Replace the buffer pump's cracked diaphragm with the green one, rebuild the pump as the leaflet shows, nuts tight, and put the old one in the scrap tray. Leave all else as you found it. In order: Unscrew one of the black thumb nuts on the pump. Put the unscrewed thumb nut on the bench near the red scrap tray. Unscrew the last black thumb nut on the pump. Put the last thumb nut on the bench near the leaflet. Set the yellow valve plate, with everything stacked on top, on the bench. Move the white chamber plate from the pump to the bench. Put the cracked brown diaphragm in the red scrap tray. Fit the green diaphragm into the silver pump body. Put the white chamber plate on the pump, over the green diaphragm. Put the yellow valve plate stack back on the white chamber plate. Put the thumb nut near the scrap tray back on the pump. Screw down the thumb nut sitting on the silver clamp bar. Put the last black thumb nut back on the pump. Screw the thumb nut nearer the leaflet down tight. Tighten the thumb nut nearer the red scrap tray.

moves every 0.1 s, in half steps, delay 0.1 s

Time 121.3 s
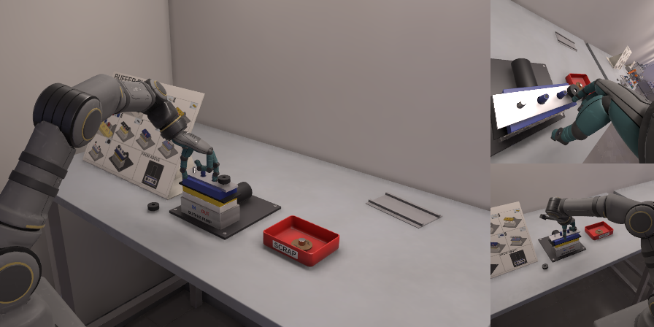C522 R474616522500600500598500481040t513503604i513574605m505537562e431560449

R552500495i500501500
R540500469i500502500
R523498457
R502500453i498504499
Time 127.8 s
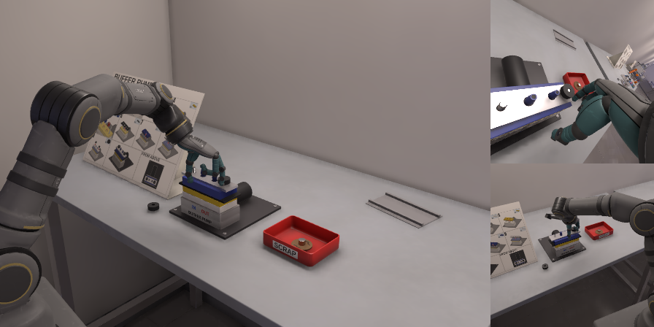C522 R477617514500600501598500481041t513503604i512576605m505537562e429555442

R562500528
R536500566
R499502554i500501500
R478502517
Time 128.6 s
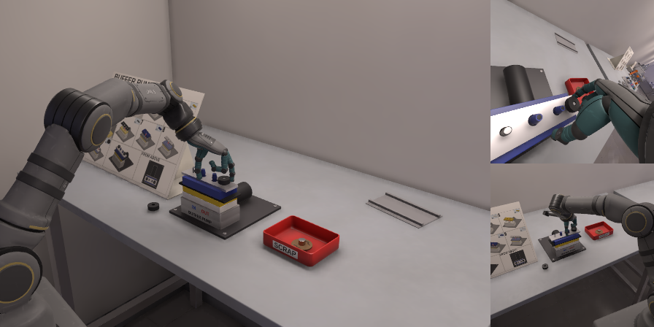C522 R482617519500600500598500482044t513503604i514582604m505537562e432558446

R479498483i498491501
R476498488i499489501
R472498484i500488501
R477498480i501488501
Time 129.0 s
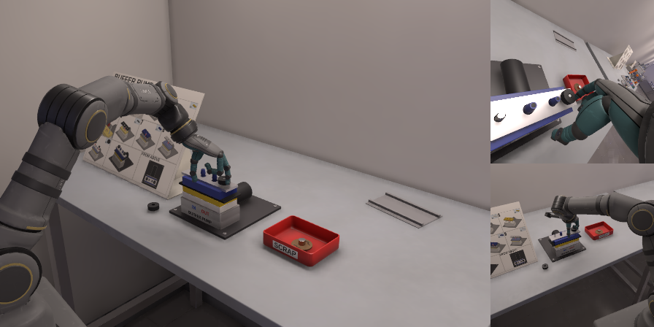C522 R479617516500600500598500481043t513503604i511580604m505537562e430556443

R514498479i502491501
R556498487i501500500
R562500528i501505500
R536500563i500506500
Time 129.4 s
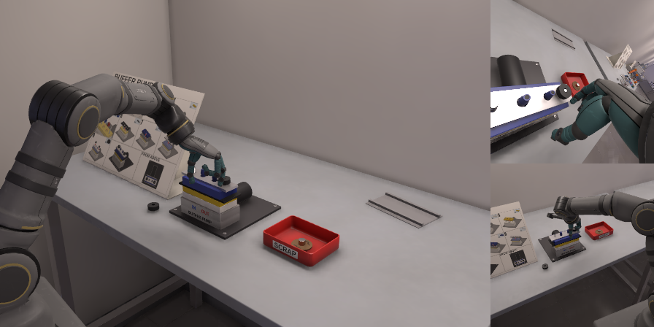C522 R482617513499600500598501481038t513503604i513570605m505537562e432556443

R497502555
R478500517
R478498484
R486498475
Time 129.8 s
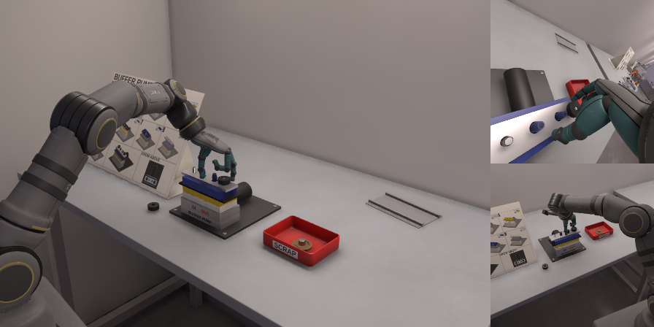C522 R483617521499600500598501481041t513503604i513577605m505537562e433561449

R489498476i499495500
R484498479i498493500
R479498483i498491501
R475498487i499489501
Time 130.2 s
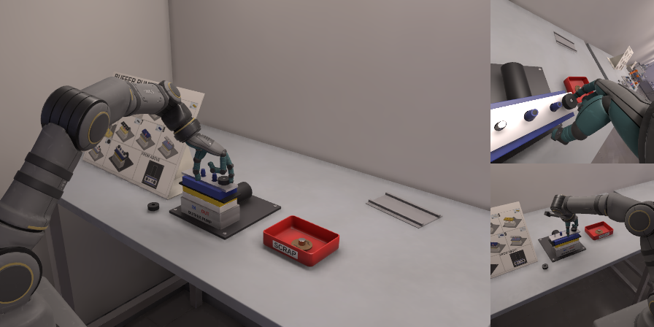C522 R481617517500600500598500481044t513503604i513582604m505537562e431557444

R471498485i500489501
R477498480i501489501
R514500479i502492501
R556500487i501500500
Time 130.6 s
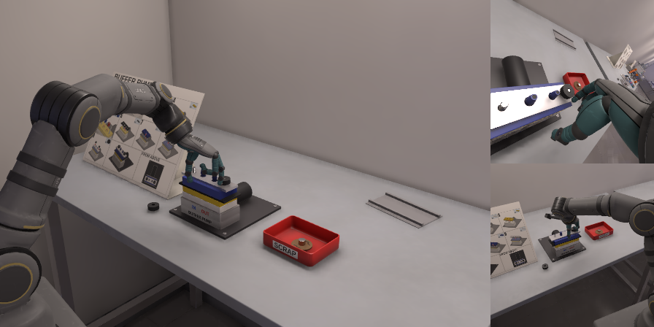C522 R476617514500600501598500481039t513503604i512571605m505537562e429554442

R562500528i501504500
R537500565i500505500
R499500554i500504500e519538544
R478500517
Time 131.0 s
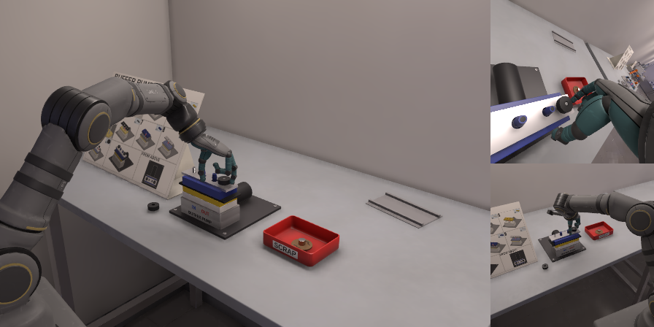C522 R485617520499600500598501481040t513503604i513574605m505537562e434561449

R478498484
R484498477
R487498477
R484498479i498493501
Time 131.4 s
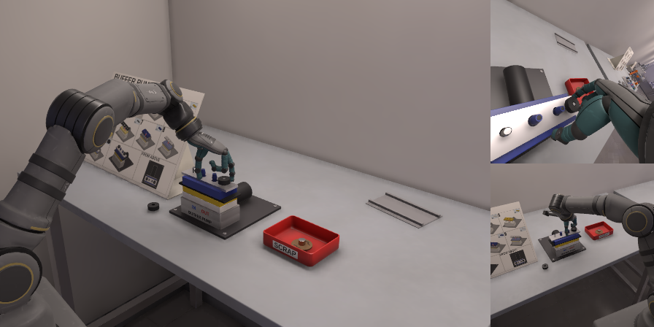C522 R482617519500600500598500482044t513503604i514581605m505537562e432558446

R479498483i498491501
R475498487i498489501
R472500484i500488501
R477500480i501487501
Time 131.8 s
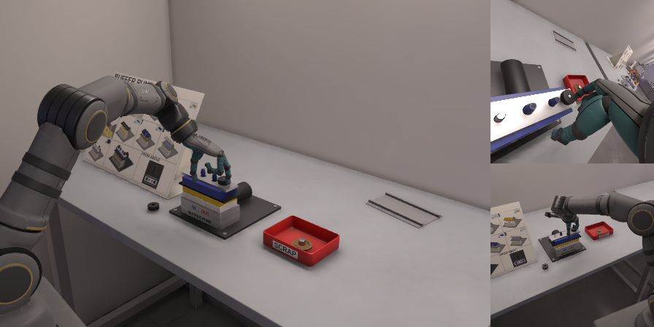C522 R479617516500600500598500481043t513503604i511581604m505537562e430556443

R514500479i502490501
R556498487i501501500
R562498528i501505500
R537500565i500506500
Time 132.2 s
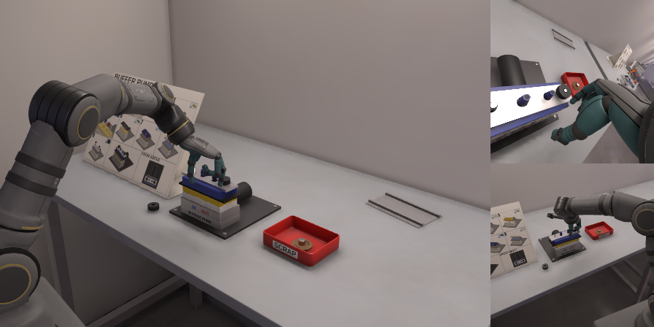C522 R482617513499600500598501481038t513503604i513571606m505537562e432557443

R497502555
R477502516
R477498483
R486498475
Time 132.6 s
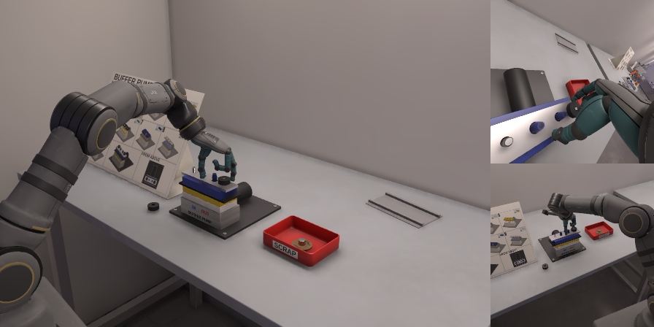C522 R482617521500600500598501481042t513503604i514578605m505537562e433560448

R495498481
Ri498493500
Ri498491500
Ri497490500
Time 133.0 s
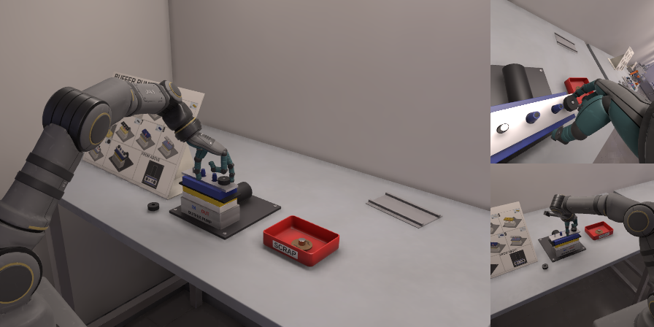C522 R482617519500600501598500482044t513503604i515582605m505537562e432558446

Ri497490501
R495498494i497489501
R490498490i497488501
R485498484i497487500
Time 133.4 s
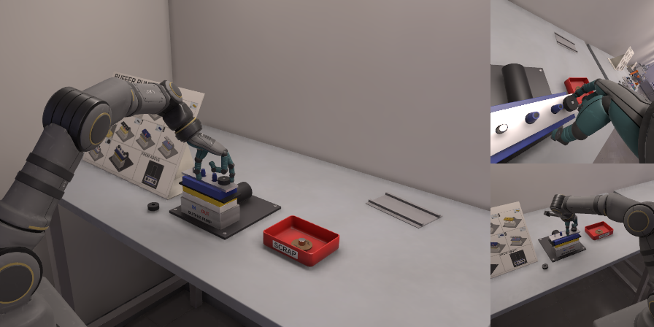C522 R482617518500600501598500482044t513503604i515581605m505537562e432558446

R479498483i496486500
R473496485i496484501
R467498483i496482501
R467498483i500484501
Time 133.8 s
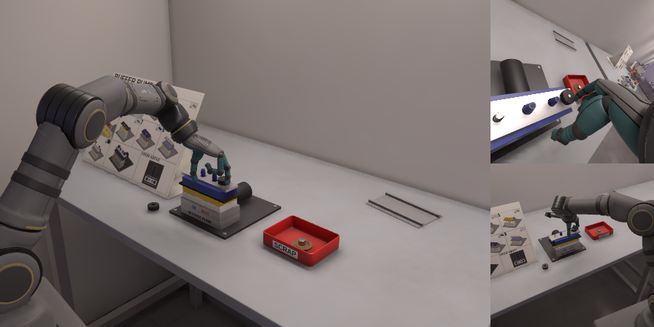C522 R478617515500600501598501481039t513503604i510572605m505537562e430556443

R479500486
Ri501505500
Ri501510500
Ri501510500
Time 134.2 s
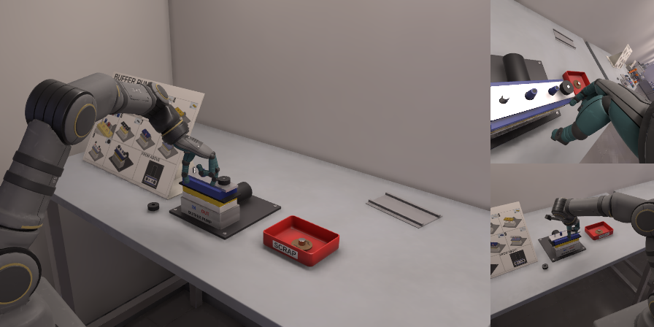C522 R475617514500600501598500481038t513503604i512569606m505537562e428554442

R502498499i501506500
hold
hold
R486476511500494500500t500506500i500496500
R467454523500484500500
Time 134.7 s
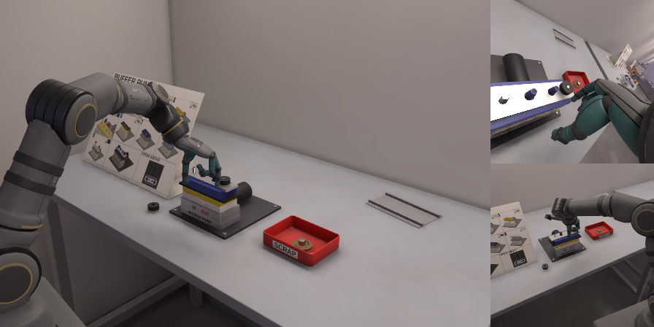C522 R475616514500600500598501481040t513503604i513575606m505537562e428554442

R436444545500466500500e485492497
R414458559500452500500t500504500i500496500e484494499
R399480573500438500500t500504500i500496500
R396504575500432500500i500496500
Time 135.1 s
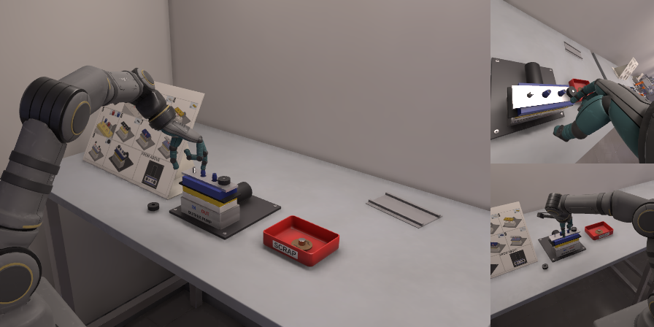C522 R463608522500600500600500504032t513509604i513570606m505537562e425553442

R403538570500428500500t500503500i500497500
R414570559500426500500t501509499i501490499m500500498
R436598545500428500500t500502500i500497500m500499500
R456614531501434502500t500499500i500501500
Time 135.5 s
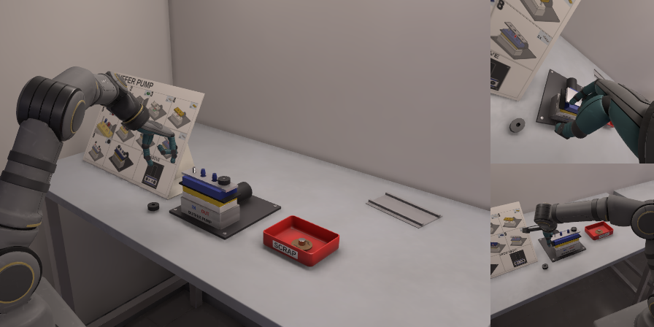C522 R446616535501600499588500547022t513515604i513563605m505537561e424554444

R473616518501446502500m500500501
R488604507501460502500e527518515
R496568501501478502500e521514511
R502532499501490502500t500499500
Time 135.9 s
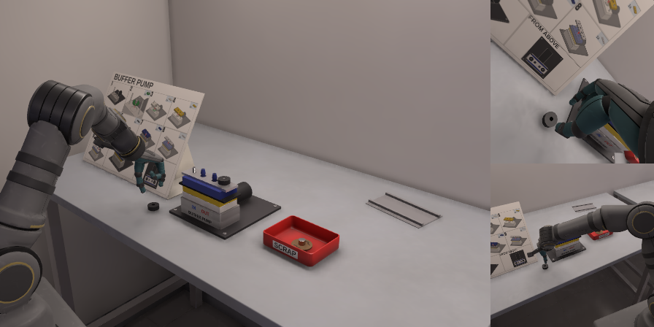C522 R441636538501600499569500573026t513513604i513566605m505537562e428557446

hold
hold
hold
hold
hold
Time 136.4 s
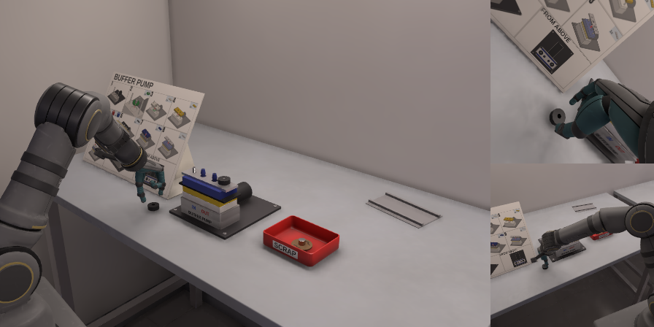C522 R441638538500600500567500574027t513512604i513566605m505537562e429557446

R504498499
hold
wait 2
R502518499
R500536497
